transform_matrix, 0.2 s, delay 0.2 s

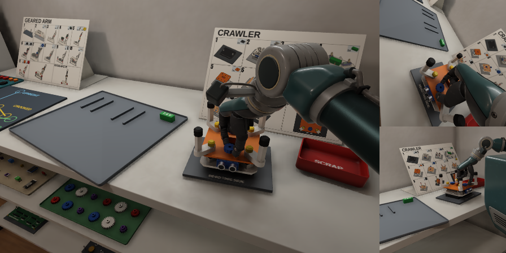R 518 -23 83, -1 -1 -100, 45 89 -1, 15, tips 15 27 124, 15 68 125, 6 45 62, -10 42 56, -22 42 51. Camera 172 -230 377, 62 59 -53, 68 -73 -1
matrix: -0.892 0.451 -0.011 0.518 0.451 0.892 -0.006 -0.023 0.007 -0.010 -1.000 0.083; gripper: 0.015; thumb: 0.015 0.027 0.124; index: 0.015 0.068 0.125; middle: 0.006 0.045 0.062; ring: -0.010 0.042 0.056; little: -0.022 0.042 0.051

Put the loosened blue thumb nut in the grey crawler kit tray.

matrix: -0.287 0.958 -0.006 0.518 0.958 0.287 0.003 -0.022 0.005 -0.005 -1.000 0.084; gripper: 0.017; thumb: 0.016 0.024 0.124; index: 0.015 0.069 0.125; middle: 0.006 0.044 0.068; ring: -0.010 0.041 0.062; little: -0.022 0.041 0.054
